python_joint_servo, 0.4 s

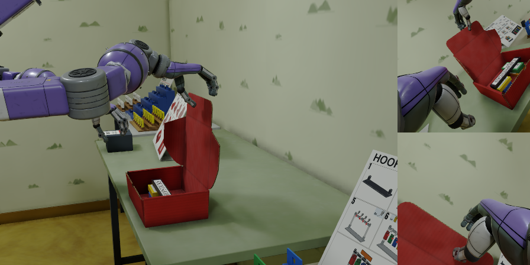R joints 120 20 -78 83 32 -72 66, 709 -22 1120, 47 0 -88, 88 0 47, 46, tips 15 16 124, 21 77 125, 4 78 125, -12 79 122. L joints 102 86 -83 131 52 -33 39, 486 237 979, 31 -14 -94, -85 40 -34, 47, tips 15 -16 125, 21 -78 126, 4 -77 125, -13 -78 122. Torso joints 408. Base. Camera 301 -1289 1305, 29 93 -21, 95 -30 -3
right.servo_j([2.086, 0.354, -1.369, 1.453, 0.552, -1.256, 1.158])
right.gripper.move(0.046)
right.move_thumb(0.015, 0.016, 0.124)
right.move_index(0.021, 0.077, 0.125)
right.move_middle(0.004, 0.078, 0.125)
right.move_ring(-0.012, 0.079, 0.122)
left.servo_j([1.786, 1.499, -1.447, 2.278, 0.908, -0.577, 0.672])
left.gripper.move(0.047)
left.move_thumb(0.015, -0.016, 0.125)
left.move_index(0.021, -0.078, 0.126)
left.move_middle(0.004, -0.077, 0.125)
left.move_ring(-0.013, -0.078, 0.122)
torso.move(0.408)
base.move(0.000, 0.000, 0.000)

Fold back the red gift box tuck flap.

right.servo_j([2.072, 0.357, -1.372, 1.460, 0.538, -1.251, 1.167])
right.gripper.move(0.043)
right.move_thumb(0.015, 0.019, 0.124)
right.move_index(0.021, 0.074, 0.125)
right.move_middle(0.004, 0.075, 0.125)
right.move_ring(-0.012, 0.076, 0.122)
left.move_index(0.021, -0.077, 0.126)
left.move_middle(0.004, -0.078, 0.125)
